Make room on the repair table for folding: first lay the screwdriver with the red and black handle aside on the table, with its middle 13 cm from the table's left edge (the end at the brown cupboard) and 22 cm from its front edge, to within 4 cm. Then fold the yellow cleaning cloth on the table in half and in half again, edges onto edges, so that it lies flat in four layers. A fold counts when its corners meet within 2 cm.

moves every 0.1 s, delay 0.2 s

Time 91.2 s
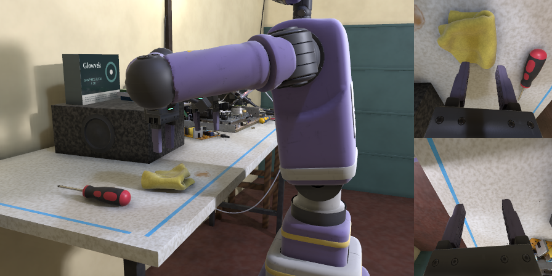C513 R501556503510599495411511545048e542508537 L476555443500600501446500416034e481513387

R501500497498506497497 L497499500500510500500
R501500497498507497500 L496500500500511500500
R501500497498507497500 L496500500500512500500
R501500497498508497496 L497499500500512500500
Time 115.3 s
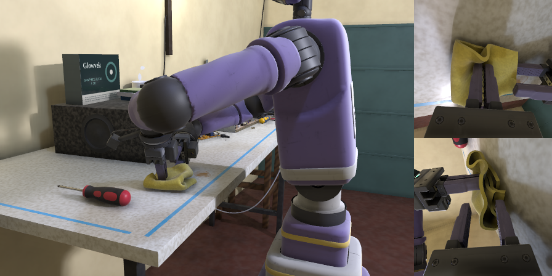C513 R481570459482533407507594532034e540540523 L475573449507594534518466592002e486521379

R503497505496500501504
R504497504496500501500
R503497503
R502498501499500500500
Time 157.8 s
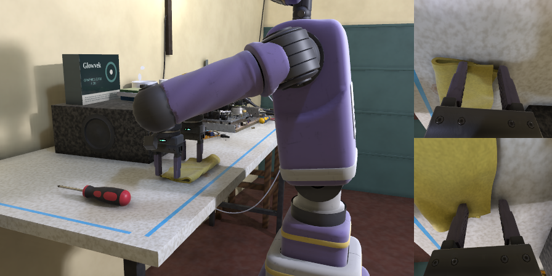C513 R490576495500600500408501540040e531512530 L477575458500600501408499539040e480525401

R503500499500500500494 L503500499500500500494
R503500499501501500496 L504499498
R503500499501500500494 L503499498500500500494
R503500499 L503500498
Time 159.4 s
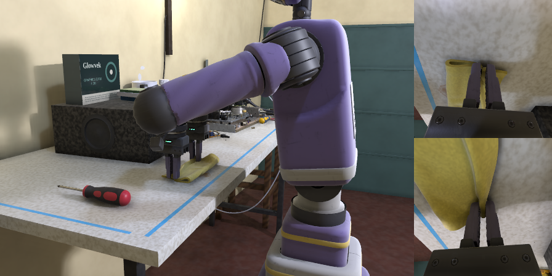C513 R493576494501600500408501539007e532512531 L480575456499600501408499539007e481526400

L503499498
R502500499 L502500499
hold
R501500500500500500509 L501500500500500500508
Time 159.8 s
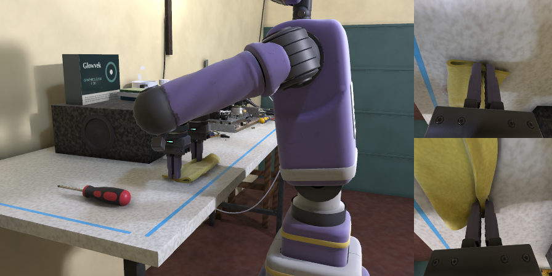C513 R494576493501600500408501539005e532512531 L481575456499600501408499539005e481526400

R501500500500500500504 L501499500500500500504
hold
R501500500500500500504 L501500499500500500504
R501500500500500500504 L501500499
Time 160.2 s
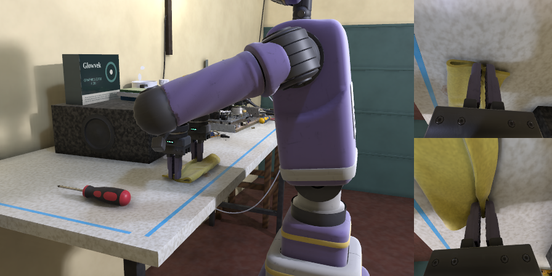C513 R494576493501600500408501539006e532512531 L481575456500600501408499539006e481526400

hold
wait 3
R501497500 L501497499
R501495500 L501495499
R502493499500500501500 L501493500
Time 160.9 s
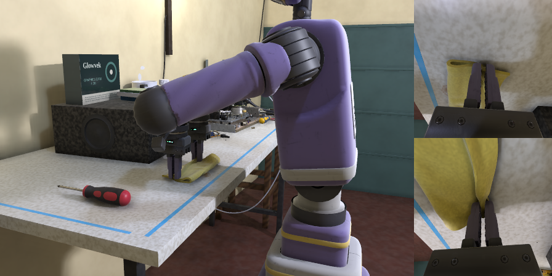C513 R494576493501600500408501539005e532512531 L481575456500600501408499539005e481526400

R502491499 L501492500499500500500
R502488499 L502489499
R503486499 L502487499
R504485499 L502485498
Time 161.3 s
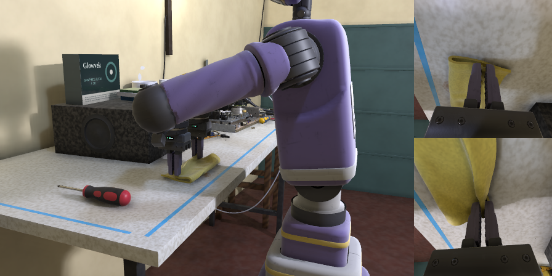C513 R494572493500600499408500539005e533510532 L481572456500600500408500539005e480524400

R504484498 L503484498
R505483497 L503483499
R505483497 L503483499
R505484498 L504484498
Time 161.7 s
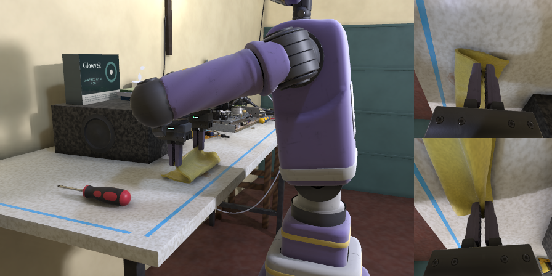C513 R495566493500600500408500539005e534507532 L482566456499600500408499538005e479521400

R506486498 L504486498
R506488498e500491500 L503488498
R505491498 L503490499
R503493498 L502493499
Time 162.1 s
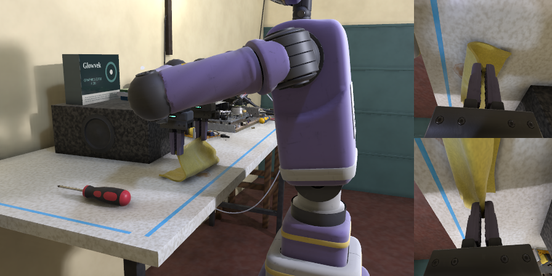C513 R497559492500600500408500539005e535503533 L483559455500600500408499539005e478519400

R502494498 L502495499
hold
R502499499
hold
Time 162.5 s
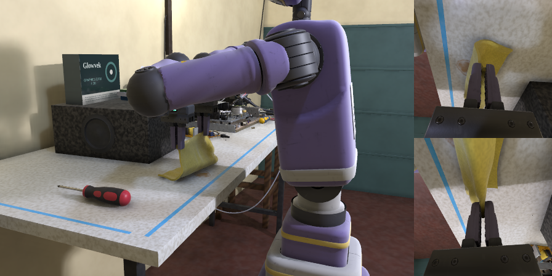C513 R498556491500600500408500539005e535502533 L483556455500600500408500539005e478518400

hold
R501496499 L500495500500501500500
R500492499 L500491500
R499489500 L499489499
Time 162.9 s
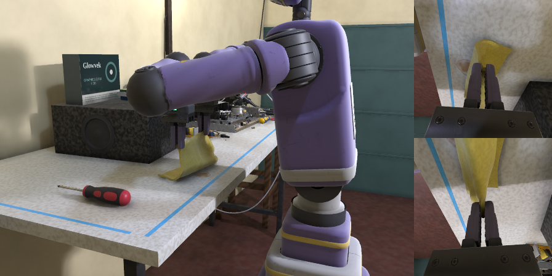C513 R499556491500600499408500539005e535502533 L483556455500600500408500539005e478518400

R498487500501500500500 L498488498e499490500
R496484498 L495484498e498484498
R495482497 L493482497e498482498
R493481497 L492481496e499484497
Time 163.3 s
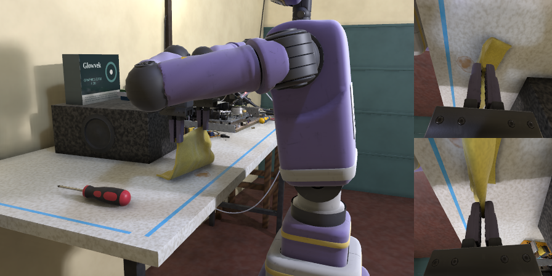C513 R497551491500600500408500539005e534499532 L482551455500600500408500539005e477513400

R490481496 L491481495e499484496
R488482494 L488482494e500484495
R486484492 L485484493e501488494
R485487491 L485486491
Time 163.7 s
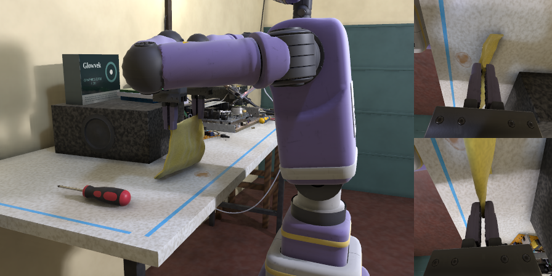C513 R493543490500600500408500539005e531495529 L478543453500600500408500539005e477505398

R485490490 L486489490
R487492491 L488492492
R490494493 L490494494500500500500
R493496494 L493495495
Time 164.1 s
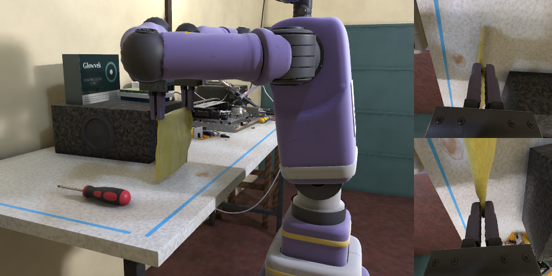C513 R486538486501600500408500539005e525492524 L471538449500600500408500539005e478503395

R495497496 L495496495
R498498498 L497498497
hold
R501499500
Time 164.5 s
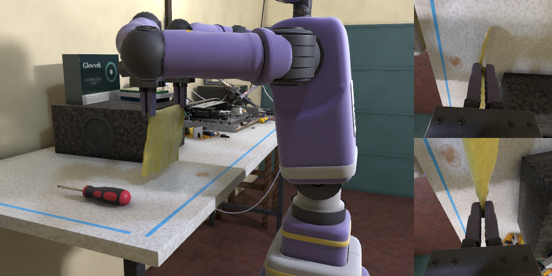C513 R483536483500600500408500539005e523492522 L467536447500600500408500539005e478502394

hold
L502499500
hold
L502499501
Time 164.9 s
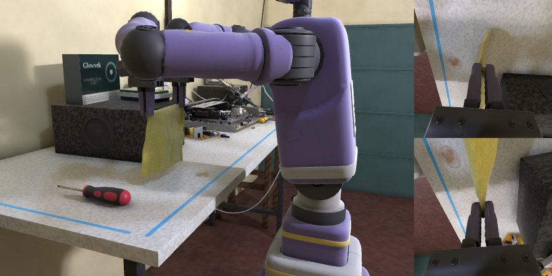C513 R483536483500600500408500539005e523492521 L467536447500600500408500539005e478502394

hold
hold
hold
hold
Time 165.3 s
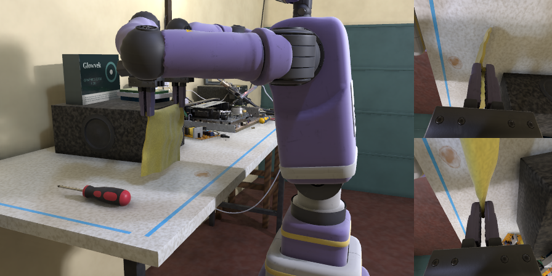C513 R483536483500600500408500539005e523492521 L467536447500600500408500539005e478502394

hold
hold
hold
hold
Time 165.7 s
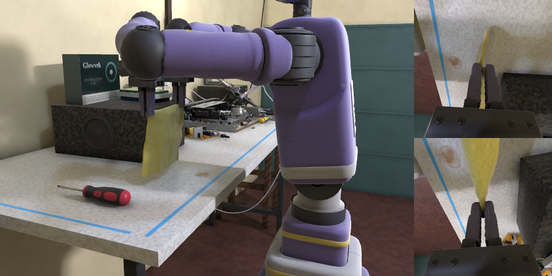C513 R483536483500600500408500539005e523492521 L467536447500600500408500539005e478502394

hold
hold
hold
hold
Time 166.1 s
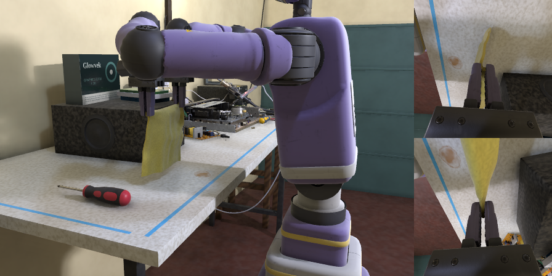C513 R483536483500600500408500539005e523492521 L467536447500600500408500539005e478502394

hold
hold
hold
hold
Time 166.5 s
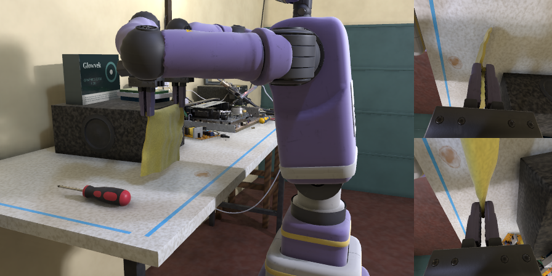C513 R483536483500600500408500539005e523492521 L467536447500600500408500539005e478502394

hold
hold
hold
R502502500 L502501500
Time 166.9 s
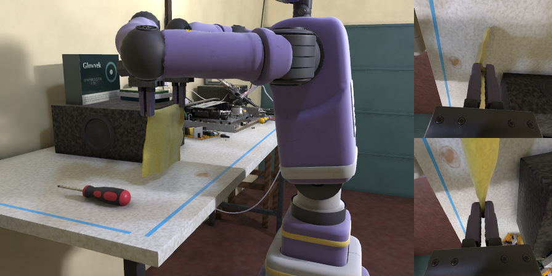C513 R483536483500600500408500539005e523492521 L467536447500600500408500539005e478502394

R502504500 L502503500
R503505501 L502504500
R503505501 L502505499
R503505501 L503505499
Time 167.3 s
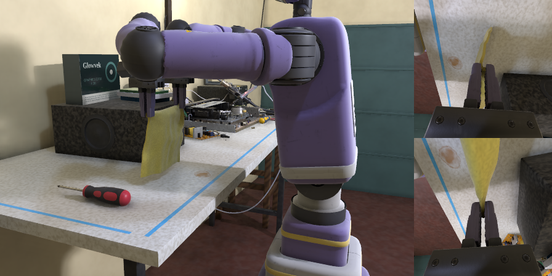C513 R483537483500600500408500539005e523492522 L467537447500600500408500539005e478503394

R503506500 L503505499
R504506500 L504506499
R505506499499500500500 L505506499
R506506498 L507506498
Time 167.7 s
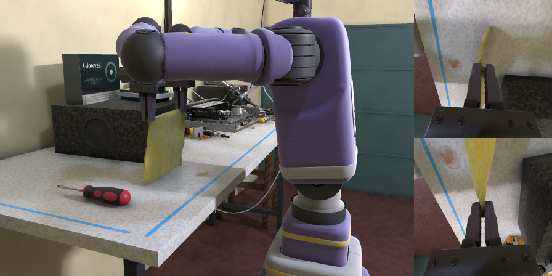C513 R484540483500600500408500539005e524494523 L468540447500600500408500539005e478504393

R508506497 L509506496
R511506496 L511506495
R513506495 L512506495
R513506495 L513507496500499500500
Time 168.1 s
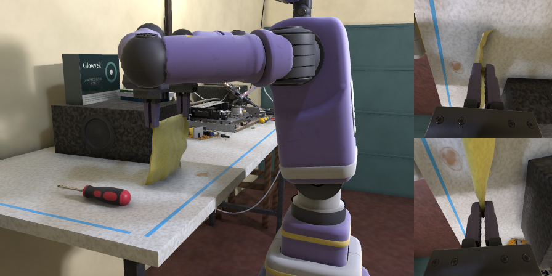C513 R486543482500600499408500539005e524495524 L471543446500600500408500539005e479506391

R514507495 L513507496
R514508494 L513508496500500500500
R514509494 L513509495
R514510495 L513510495
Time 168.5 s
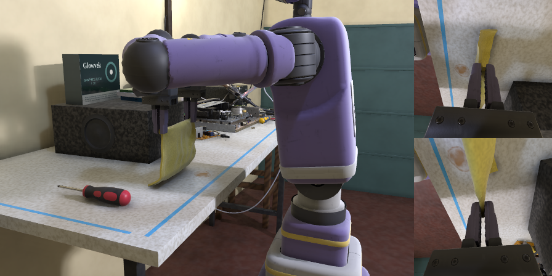C513 R492547480500600499408500539005e525497525 L476546444500600501408499539005e480507388

R514511496 L514510495
R513511495 L513511495
R513511494 L513511494
R513512494 L513511494
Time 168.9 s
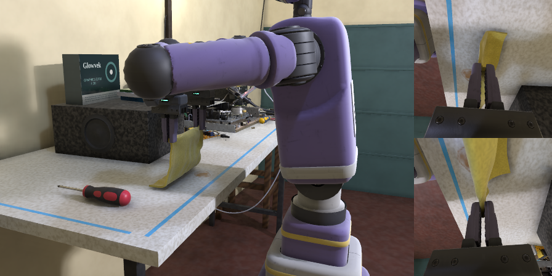C513 R497551478500600499408500539005e526500526 L481551442499600501408499539005e481510386

R512513495 L512512495
R509512498 L509512497
R505511500 L505512498
R499510502 L498511501
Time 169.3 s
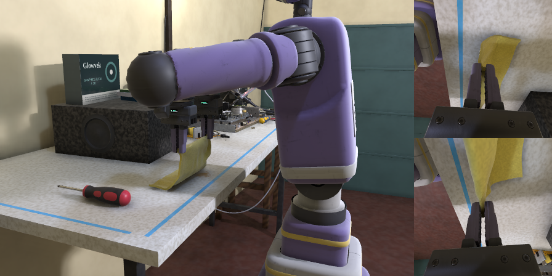C513 R502557475500600499408500539005e526503526 L486557439500600501408499539005e482513384

R494510503 L494509503
R492508504 L493507503
R493506504 L493506503
R494505504 L493505503
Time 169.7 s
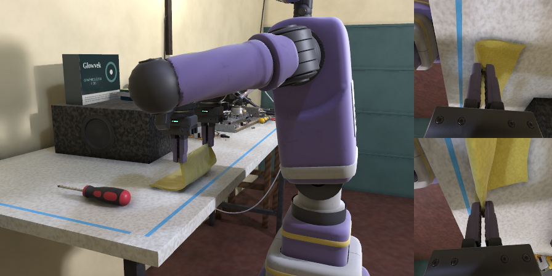C513 R500562476501600499408501539005e525505525 L485561440500600500408500539005e482515384

R494504504 L494504503
R495503503 L495503503
R495503502 L496502503
R496502502 L496502502
